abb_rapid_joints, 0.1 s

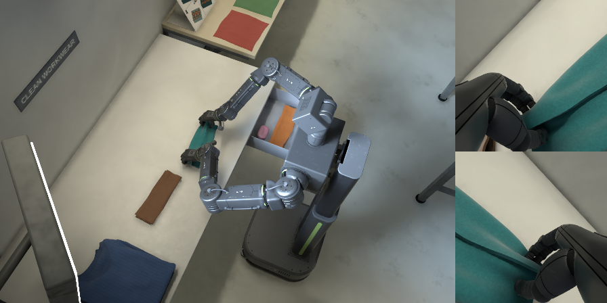R joints 84 35 -124 90 27 -42 97, 586 -166 822, 7 0 -100, 100 5 7, 28, tips 13 21 104, 18 61 105, 4 62 105, -11 57 102, -23 58 92. L joints 67 22 -100 85 25 -63 90, 578 49 822, 7 0 -100, -100 -5 -7, 26, tips 13 -20 104, 17 -59 105, 3 -58 105, -11 -54 102, -23 -56 92. Torso joints 759. Base. Camera 85 891 2641, 16 -46 -87, -92 -39 3
T_ROB_R: MoveAbsJ [83.7,34.7,-124.2,90.1,27.2,-41.7,96.7], vmax, fine, tool0;
T_ROB_R: g_MoveTo 28.1;
T_ROB_R: Set_thumb [12.8,20.8,104.5];
T_ROB_R: Set_index [17.6,60.6,105.5];
T_ROB_R: Set_middle [3.6,62.4,104.9];
T_ROB_R: Set_ring [-10.6,56.6,102.2];
T_ROB_R: Set_little [-22.9,58.2,91.8];
T_ROB_L: MoveAbsJ [66.9,22.1,-99.7,85.1,24.6,-63.4,89.5], vmax, fine, tool0;
T_ROB_L: g_MoveTo 25.7;
T_ROB_L: Set_thumb [12.8,-20.4,103.7];
T_ROB_L: Set_index [17.3,-59.1,104.7];
T_ROB_L: Set_middle [3.5,-58.4,105.1];
T_ROB_L: Set_ring [-10.6,-53.9,102.3];
T_ROB_L: Set_little [-22.9,-55.7,91.9];
Set_torso [759.2];
Set_base [0.0,0.0,0.0];

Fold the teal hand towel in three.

T_ROB_R: MoveAbsJ [84.6,36.8,-123.3,94.4,24.4,-44.5,98.1], vmax, fine, tool0;
T_ROB_R: g_MoveTo 28.0;
T_ROB_R: Set_thumb [12.9,20.5,104.6];
T_ROB_R: Set_index [17.6,60.9,105.6];
T_ROB_R: Set_middle [3.6,61.6,105.7];
T_ROB_R: Set_ring [-10.6,55.6,102.2];
T_ROB_R: Set_little [-22.9,57.9,91.8];
T_ROB_L: MoveAbsJ [67.8,23.6,-99.3,89.0,23.4,-65.4,90.2], vmax, fine, tool0;
T_ROB_L: g_MoveTo 25.8;
T_ROB_L: Set_thumb [12.9,-19.9,104.7];
T_ROB_L: Set_index [17.3,-58.9,104.7];
T_ROB_L: Set_middle [3.5,-58.1,105.1];
T_ROB_L: Set_ring [-10.7,-54.2,102.3];
T_ROB_L: Set_little [-22.8,-55.6,91.9];
Set_base [0.1,0.0,0.0];
